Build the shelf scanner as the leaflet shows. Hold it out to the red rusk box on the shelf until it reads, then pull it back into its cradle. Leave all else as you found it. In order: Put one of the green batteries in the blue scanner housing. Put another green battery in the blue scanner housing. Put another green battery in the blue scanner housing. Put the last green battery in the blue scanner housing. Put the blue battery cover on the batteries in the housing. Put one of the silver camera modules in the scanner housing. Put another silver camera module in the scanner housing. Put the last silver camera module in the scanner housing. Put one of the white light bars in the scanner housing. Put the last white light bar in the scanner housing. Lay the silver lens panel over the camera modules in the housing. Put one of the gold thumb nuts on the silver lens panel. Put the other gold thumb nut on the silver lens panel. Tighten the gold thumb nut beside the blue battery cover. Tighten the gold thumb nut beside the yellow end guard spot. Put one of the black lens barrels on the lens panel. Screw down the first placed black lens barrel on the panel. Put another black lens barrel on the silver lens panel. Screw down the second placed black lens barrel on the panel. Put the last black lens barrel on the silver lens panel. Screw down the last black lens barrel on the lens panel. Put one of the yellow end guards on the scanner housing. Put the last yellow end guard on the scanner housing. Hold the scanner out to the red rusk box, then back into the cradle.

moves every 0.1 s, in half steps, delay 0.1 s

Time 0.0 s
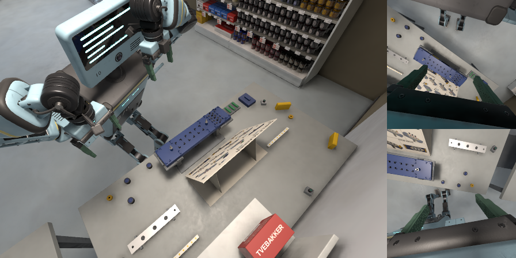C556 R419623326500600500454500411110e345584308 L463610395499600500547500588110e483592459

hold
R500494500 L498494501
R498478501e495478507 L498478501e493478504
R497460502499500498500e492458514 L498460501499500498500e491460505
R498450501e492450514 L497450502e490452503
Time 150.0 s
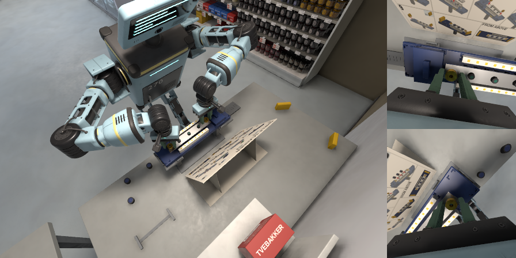C556 R461676346500600500401500488035e387626328 L504678382500600500427500432035e550608441

R500500500500384500500 L500500500499384502500
R500498500498384499500 L500500500500386500500e489474501
R500500500498394499500 L499500502500394500500
R500500500500434500500 L500498500500432500500
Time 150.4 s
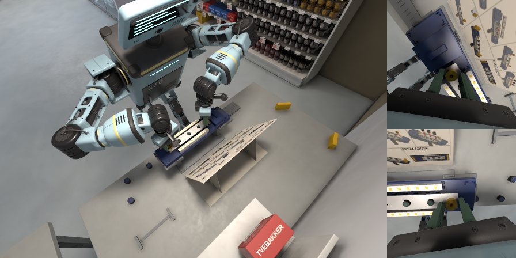C556 R461676346500600500445500416035e386628328 L504678382500600500504500400035e548604441

R500502500502476501500 L500500500500476500500
R500500500500496500500
hold
R500500500
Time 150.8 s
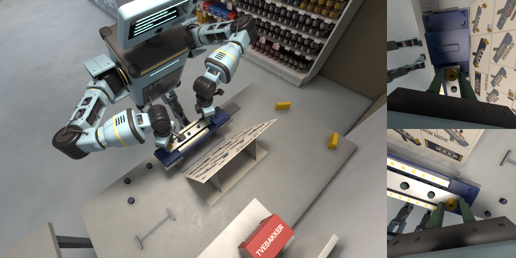C556 R461676346500600500472500404035e386628328 L504678382500600500534500406035e547602441

hold
hold
L502500501
hold
hold
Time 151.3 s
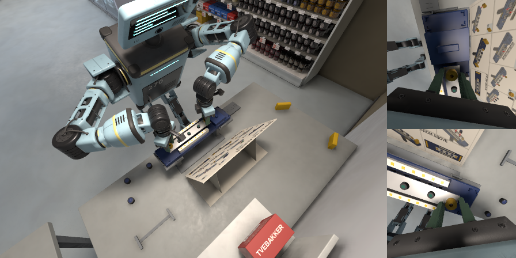C556 R461676346500600500472500404035e386628328 L504678382500600500534500406035e548602441

hold
R500500500500500500465 L500500500500500500465
hold
hold
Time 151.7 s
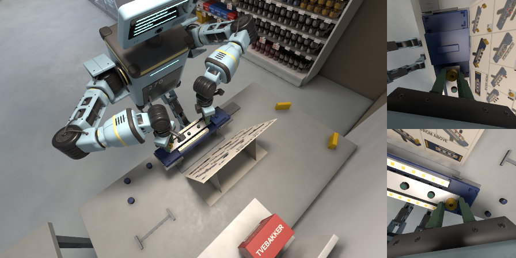C556 R461676346500600500472500404028e386628328 L504678382500600500534500406025e548602441

hold
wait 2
R500500500500524500500 L499502502500524500500
R500502500500570500500e497492500 L499502502500568500500
R500502500500600500500 L499502502501600498500
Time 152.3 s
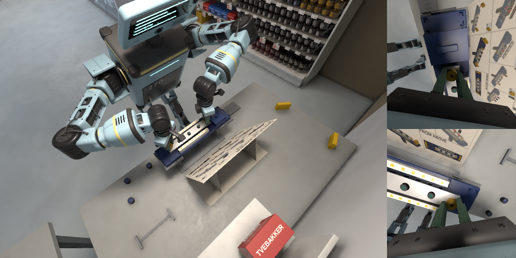C556 R461676346500600500465500406024e387628328 L504678382500600500527500404024e548602441

R500502500502610501500 L499504502501610498500
R500502500502610501500 L499504502502612501500
R500502500500610500500e502492501 L499502502503612500500
R500502500500610500500 L499502502503612500500
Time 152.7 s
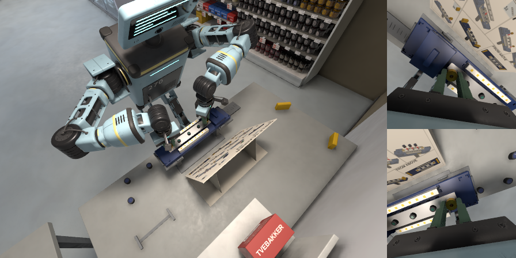C556 R461677346500600500414500449024e386627328 L504678382500600500461500408024e550607441

R500502500502610501500 L499502502503612500500e506516499
R500502500502612501500 L499502502503612500500
R500502500499612502500e500492500 L499502502503612500500
R500502500499610502500 L499502502501612498500
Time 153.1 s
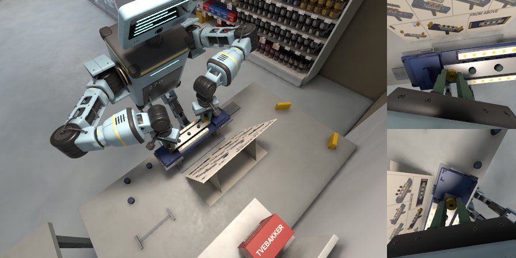C556 R461677346500600500408500539024e386626328 L504678382500600500403500477024e552611441

R500502500502612501500 L499502502501612498500
R500502500502612501500e500496500 L497502500501612498500e502510494
R500502500500610503500 L497502500501612498500
R500502500500610503500 L497502500501612498500
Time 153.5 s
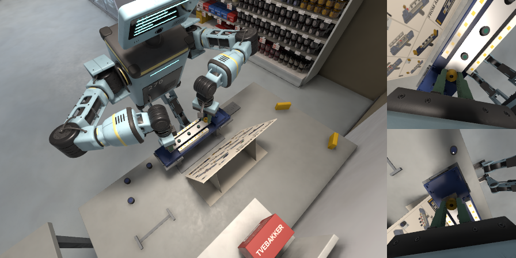C556 R461677346500600500468500595024e386625328 L504678382500600500417500556024e553615441

R500502500500612500500e502492501 L497502500501612498500
R500502500500612500500 L497502500501612498500
R500502500500610500500 L497502500501612498500
R500502500500610500500e500492500 L497502500503612500500e498512496
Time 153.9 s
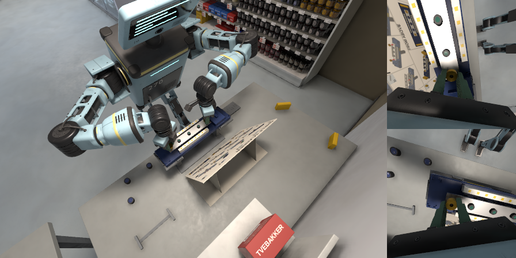C556 R461677346500600500548500588024e386624328 L504678382500600500486500599024e553618441

R500502500502612501500 L497502500503612500500
R500502500502612501500 L497502500503612500500
R500502500500610500500e500492500 L499502502503612500500e498510496
R500502500500610500500 L499502502501612498500
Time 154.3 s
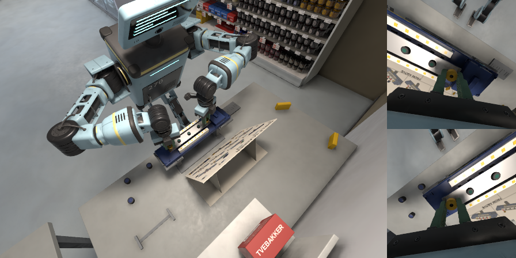C556 R461677346500600500597500523024e386622329 L504678382500600500564500577024e554621440

R500502500502612501500 L499502502501612498500
R500502500500612503500 L499502502503612500500
R500502500499610502500e500492503 L499502502501612498500e497506495
R500502500500586500500 L499502502501588498500
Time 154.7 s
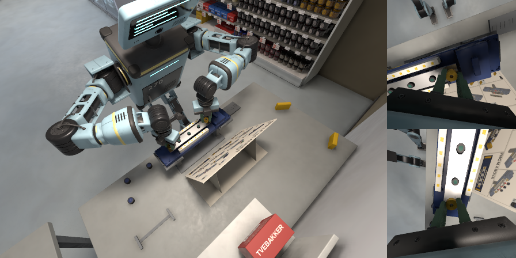C556 R461677346500600500583500444024e386621329 L504678382499600500600501504024e554623440

R500502500502542501500 L499502502501544498500
hold
hold
R500500500500476500511 L499500502501476498511
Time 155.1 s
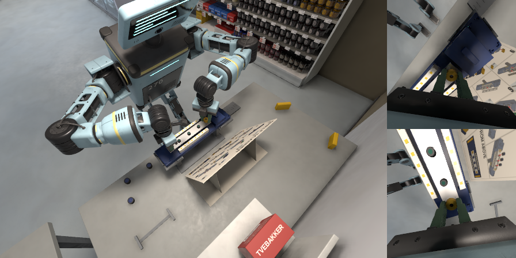C556 R461677346500600500555500416024e386620329 L504678382499600500594501465024e554624440

R500500500500448500500 L499500502501448498500
R500500500500418500500e500498500 L499500502501418498500
R498498499500396500500 L500498500500396500500
R500498500500386500500 L500498500498386499500e500486503
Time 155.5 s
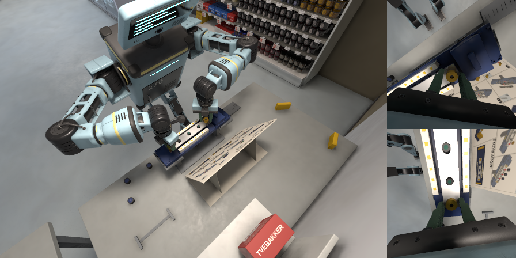C556 R461677346500600500580500441035e386621329 L504678382500600500600500500035e554623440

R500502500500384500500 L500502500498384499500
R500500500500384500500 L500500500499384502500
R500500500500386500500e498502499 L500498500499386502500e497488500
R500500500501384498500 L500500500499386502500
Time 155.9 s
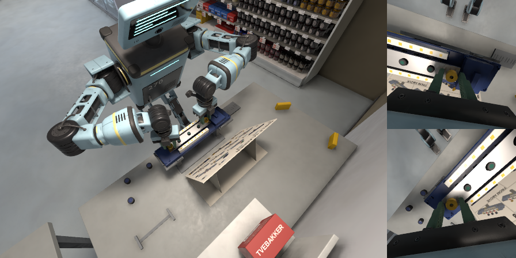C556 R461677346500600500597500522035e386623329 L504678382500600500565500576035e554621440

R500500500501384498500 L500500500497384500500e497486500
R500500500500386500500 L500502500500384500500
R500500500498386499500e500502500 L500500500500386500500e496484499
R500500500500384497500 L500500500499384502500
